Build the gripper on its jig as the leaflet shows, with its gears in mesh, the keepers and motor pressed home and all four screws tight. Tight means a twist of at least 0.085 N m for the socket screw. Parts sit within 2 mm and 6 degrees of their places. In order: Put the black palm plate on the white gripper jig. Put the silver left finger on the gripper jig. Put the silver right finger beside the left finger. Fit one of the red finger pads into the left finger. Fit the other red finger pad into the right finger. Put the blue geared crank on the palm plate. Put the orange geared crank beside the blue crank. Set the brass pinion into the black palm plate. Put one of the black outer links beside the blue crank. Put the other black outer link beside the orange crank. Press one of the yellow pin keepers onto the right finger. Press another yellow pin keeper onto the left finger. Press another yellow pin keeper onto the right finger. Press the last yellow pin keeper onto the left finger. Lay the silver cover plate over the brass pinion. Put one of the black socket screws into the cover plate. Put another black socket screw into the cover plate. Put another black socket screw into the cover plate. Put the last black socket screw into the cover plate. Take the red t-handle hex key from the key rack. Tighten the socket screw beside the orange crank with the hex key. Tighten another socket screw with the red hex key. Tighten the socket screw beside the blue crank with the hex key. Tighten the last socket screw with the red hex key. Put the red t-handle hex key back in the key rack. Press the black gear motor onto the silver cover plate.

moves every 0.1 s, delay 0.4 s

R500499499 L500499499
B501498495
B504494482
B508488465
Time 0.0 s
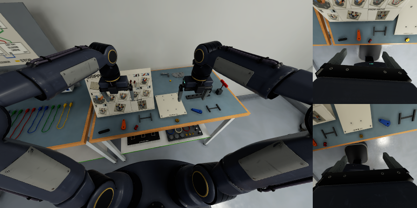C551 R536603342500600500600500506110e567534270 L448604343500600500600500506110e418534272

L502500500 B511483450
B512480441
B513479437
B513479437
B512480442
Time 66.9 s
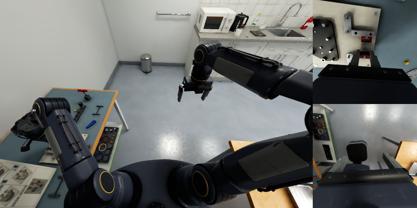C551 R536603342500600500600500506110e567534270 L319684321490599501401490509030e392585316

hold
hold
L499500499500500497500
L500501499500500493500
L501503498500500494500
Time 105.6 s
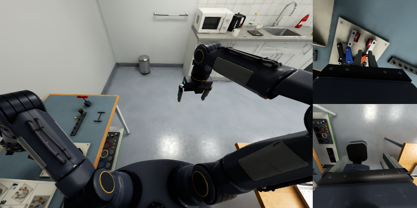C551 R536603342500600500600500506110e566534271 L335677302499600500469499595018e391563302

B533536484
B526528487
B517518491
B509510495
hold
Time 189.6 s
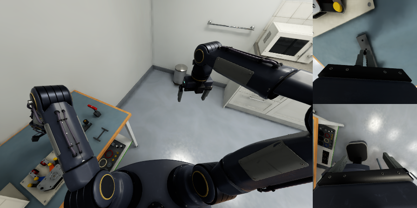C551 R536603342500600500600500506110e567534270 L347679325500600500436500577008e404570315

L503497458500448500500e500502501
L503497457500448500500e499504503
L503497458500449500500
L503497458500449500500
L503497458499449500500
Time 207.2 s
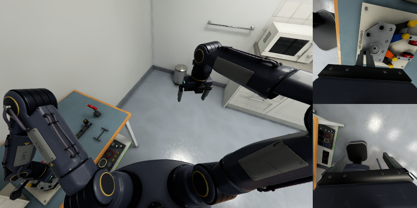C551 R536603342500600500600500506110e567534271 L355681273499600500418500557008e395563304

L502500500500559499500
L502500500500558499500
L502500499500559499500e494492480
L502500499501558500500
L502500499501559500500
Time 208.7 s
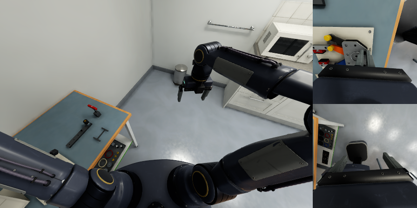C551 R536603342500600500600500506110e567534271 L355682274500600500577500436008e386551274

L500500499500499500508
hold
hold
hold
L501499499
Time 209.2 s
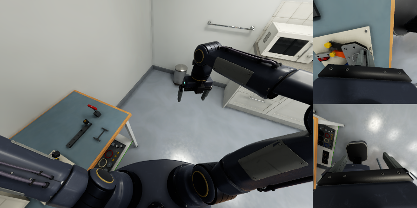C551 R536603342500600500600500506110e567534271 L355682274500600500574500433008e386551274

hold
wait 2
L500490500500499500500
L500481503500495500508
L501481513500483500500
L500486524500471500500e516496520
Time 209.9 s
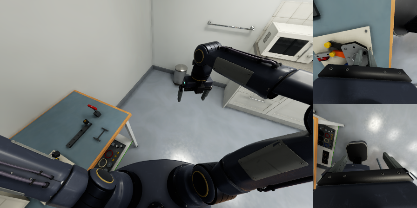C551 R536603342500600500600500506110e567534271 L356682274500600500575500433016e386551274

L499493534500460500500
L499498539500454500500
L499500541500450500500
L499500541500450500500
L500500542500449500500e519515541
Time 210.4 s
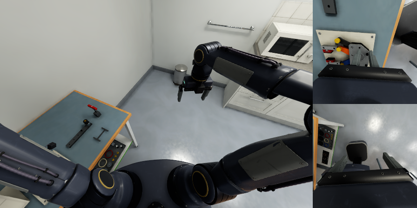C551 R536603342500600500600500506110e567534271 L355674283500600500595500468024e394547281

L500500542500449500500e521517542
L499500541501450501500e521519539
L498500540501450501500
L499500541500450500500
L499500542500449500500
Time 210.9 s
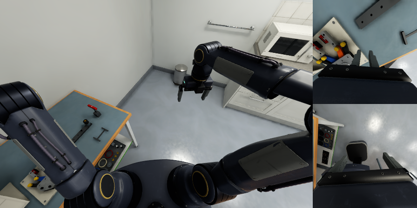C551 R536603342500600500600500506110e567534270 L355674307500600499581500559024e404555302

L499500540501451500500
L499500537501455500500e516526523
L499503531501460500500
L500507527500466500500
L500512520500475500500
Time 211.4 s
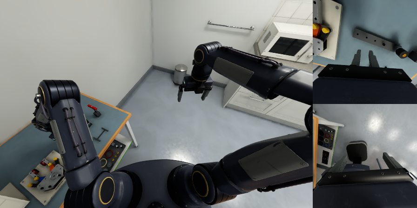C551 R536603342500600500600500506110e567534270 L355675329500600500501500600024e415567319

L500517513501483500500
L500516506501490501500
L500512502
L500506500500499500500
hold
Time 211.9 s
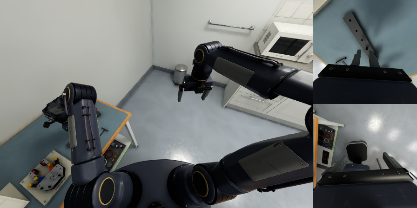C551 R536603341500600500600500506110e567534270 L355680342501600500448500585024e419579326

hold
hold
hold
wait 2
L500504499
L499509498
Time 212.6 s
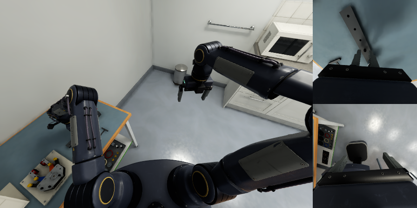C551 R536603342500600500600500506110e567534270 L355683343500600500444500583024e418582327

L499510498
L500507499
L501503500
hold
hold
L500499499500500500476
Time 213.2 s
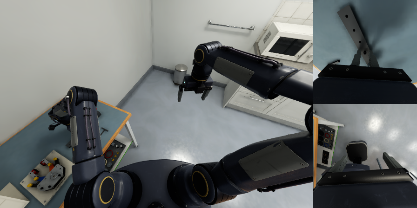C551 R536603342500600500600500506110e567534270 L354687343500600500444500583024e417584328

hold
hold
hold
hold
hold
hold
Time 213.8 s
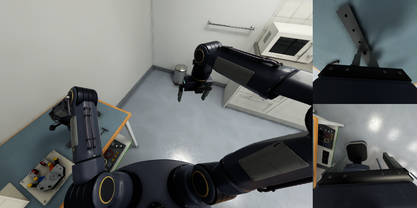C551 R536603342500600500600500506110e567534270 L354688343500600500444500583010e417584328

hold
L501489499e505496500
L501478497501498500500e507489498
L500471489501488500500
L500472479500475500500
L500479468499461500500
L499490461500451500500e505496499
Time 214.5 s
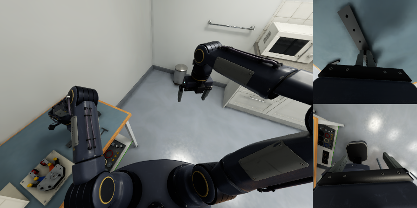C551 R536603341500600500600500506110e567534270 L354683343500600500443500582008e418582328

L499495457500445500500e502501501
L499497457500445500500e500502501
L499497456500445500500e497503501
L499497456500445500500e495505501
L499497457500446500500e492505500
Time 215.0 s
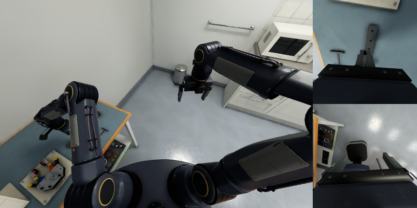C551 R536603342500600500600500506110e567534270 L353674326500600501402500522008e421576326

L500497457500445499500e490506500
L499496457500445499500e487506499
L499497458500447500500e486507499
L500498463500453500500e486507498
L500499467500459500500e486507498
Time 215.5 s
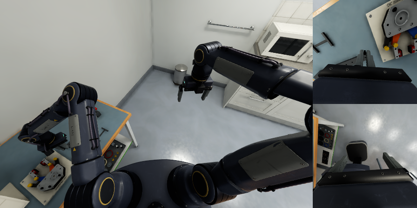C551 R536603342500600500600500506110e567534270 L352673303500600501432501427008e417578326

L500504475500469500500e486509498
L500509480499476500500
L500512488499486500500
L500512494500494500500
L501508498
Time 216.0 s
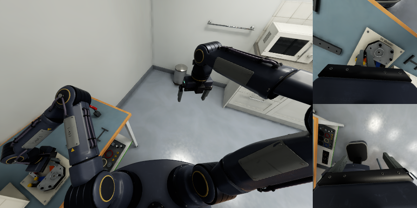C551 R536603342500600500600500506110e567534270 L351673285499600501508501400008e409582325

hold
L501499500500500500500
hold
hold
hold
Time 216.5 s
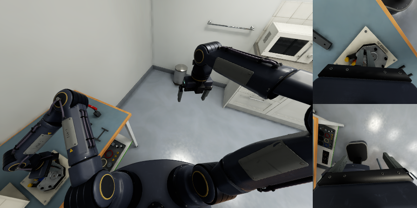C551 R536603342500600500600500506110e567534270 L351678281500600500521501402008e406585325

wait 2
L500502499
L499504499
L499505499
L500505499
L501506499
L501506499500500500500
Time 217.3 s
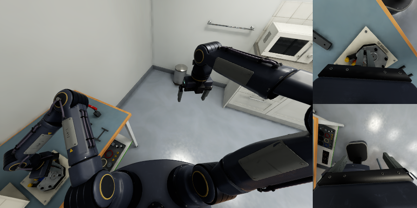C551 R536603342500600500600500506110e567534270 L351679282500600500521500402008e406586325

L501504499
hold
hold
L500501499500524500500e499500499
L500501499500549500500
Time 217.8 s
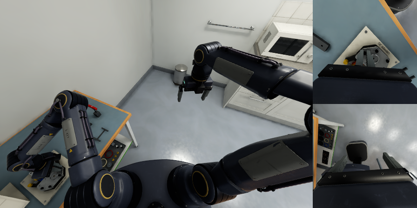C551 R536603342500600500600500506110e567534270 L351682282500600500521500402008e405587325

L500501499500558500500e498492496
L500501500500560500500
L500501500500559500500e497491495
L500501500500560500500
L500501500500560500500e496490493
L500501500501559500500
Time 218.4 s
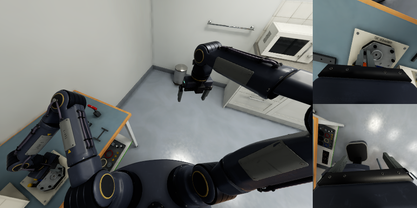C551 R536603342500600500600500506110e567534270 L351682282500600500455500411008e404584323

L500501500501560500500e496488491
L501501500500558500500
L501501500500559500500
L501501500500560499500e494487489
L501501500500559499500
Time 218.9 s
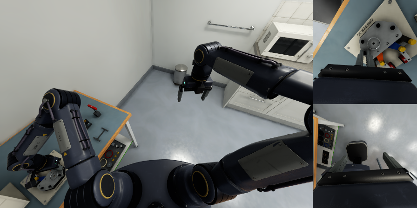C551 R536603342500600500600500506110e567534270 L351682281500600500400500499008e402578319

L501501500500558499500e493486486
L501501500501559500500e493486485
L502501500501559500500
L502500500500560500500
L502500500500559499500e492487482
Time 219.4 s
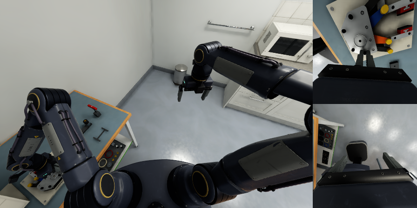C551 R536603342500600500600500506110e567534270 L351682282500600499454500589008e399570313

L502500499500559499500
L501500499500560500500
L501500499500558500500e492489479
L501500499500558500500
L501500499500558500500e493492480
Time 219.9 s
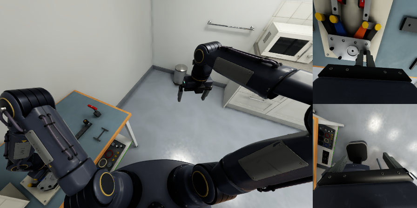C551 R536603342500600500600500506110e567534271 L351682282500600500558500582008e395562303

L501500499500559500500
L501500499500557500500
L501500499500554500500e493495483
L500499499500533500500
hold
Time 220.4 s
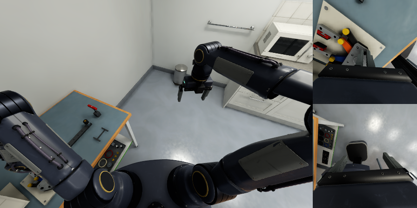C551 R536603342500600500600500506110e567534270 L351682282500600500599500485008e390556291

L500499499500502500500
hold
hold
hold
L500499499500499500510
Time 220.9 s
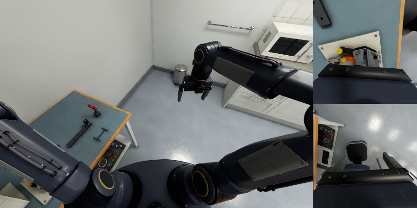C551 R536603342500600500600500506110e567534271 L351682282500600500571500430008e389555287

L501499499500499500508
hold
hold
hold
hold
L500500499
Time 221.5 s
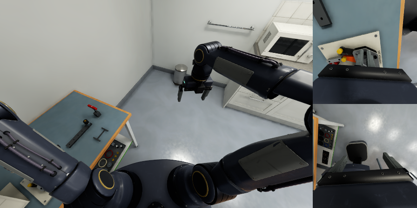C551 R536603342500600500600500506110e567534270 L351682282500600500571500430009e389555287

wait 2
L501497500
L502488501
L502478505501500500540
L505472521501498500540
L508471539500496500540e530486514
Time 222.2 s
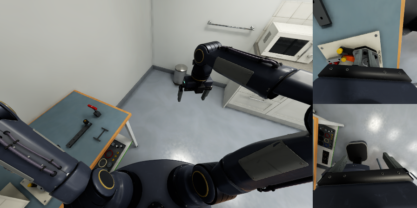C551 R536603342500600500600500506110e567534271 L351682282500600500571500430016e389555287

L511476554499495500540e531493523
L512484559499495500540e526500526
L512488561500495500540e524504528
L512489560501494500540e522507528
L513489561501494500529e522510527
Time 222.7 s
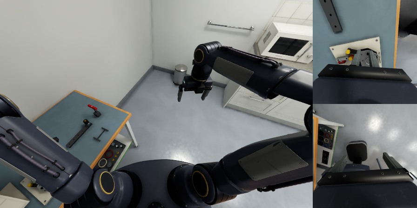C551 R536603342500600500600500506110e567534271 L353671291500600501573501432032e398548288

L513489561500494500500
L512489560500494500500
L512489560500495500500
L513489561501495500500e514520526
L512489559501494500500e512522525
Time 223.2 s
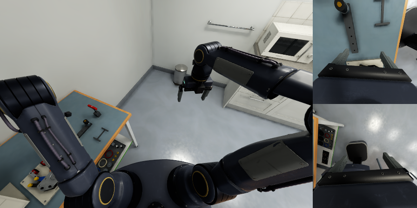C551 R536603342500600500600500506110e567534270 L361663327500600500581500441104e414552305

L512490558501495500500e508524523
L510492553500495500500e504526521
L508497544500496500500e500526518
L507503534501497500500e498524515
L505508521501498500500
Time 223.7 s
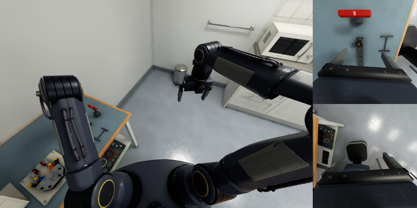C551 R536603342500600500600500506110e567534270 L368657360500600500587500450104e421563317

L502509509
L501506502
hold
hold
hold
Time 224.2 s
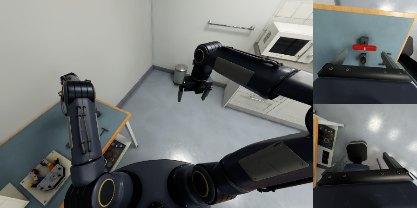C551 R536603341500600500600500506110e567534270 L372659379500600499590500455104e421573324

hold
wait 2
L500507500
L500515500
L500520500
L501520499
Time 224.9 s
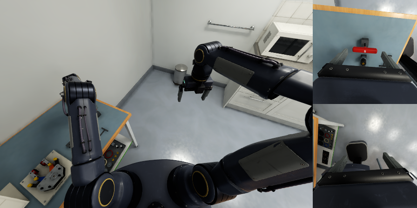C551 R536603341500600500600500506110e567534270 L372660379500600500589500455104e421574324

L501515499
L500510499
L500505499
hold
hold
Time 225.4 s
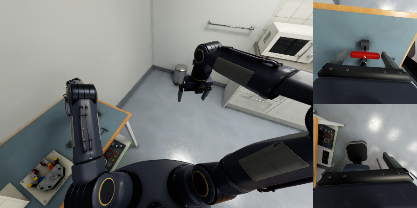C551 R536603341500600500600500506110e567534270 L372669380500600500589500455104e420578326

L501499499500500500460
L500499499500500500460
L500499499500500500460
hold
L501499499500500500460
L500499499500500500490
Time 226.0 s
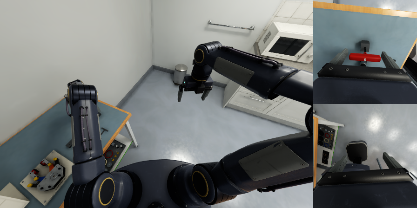C551 R536603341500600500600500506110e567534270 L372671380500600500589500455104e420579327

L500499499500500500490
L500499499500500500490
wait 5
L501490499
L501480499
L500473499e504490496
L500472498500499500500e504490496
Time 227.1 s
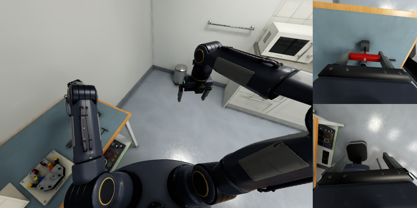C551 R536603341500600500600500506110e567534270 L372671380500600500589500455083e420579327

L500470496500496500500e503487494
L499468492500490500500e503485492
L497473482500475500500e507483491
L495483471500460500500e510483491
L494491465500452499500e511484492
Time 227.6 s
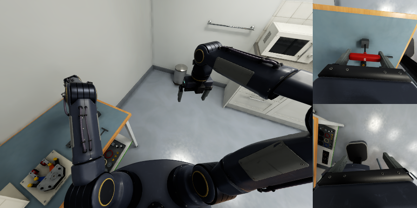C551 R536603341500600500600500506110e567534270 L372660379500600500590500457083e421573324

L493496463500450499500e510488494
L493498463499448500500e511491496
L493498462499447500500e511494497
L493498462500448500500e510495498
L493498462500447500500e508497499
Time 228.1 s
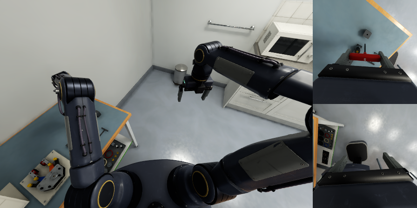C551 R536603341500600500600500506110e567534270 L369650367501600500598499519083e426564319

L493498462499447500500e507499500
L493498462499447500500e506502502
L493498461499447500500e505504503
L493498462499447500500e503505504
L493499462500447500500e501506505
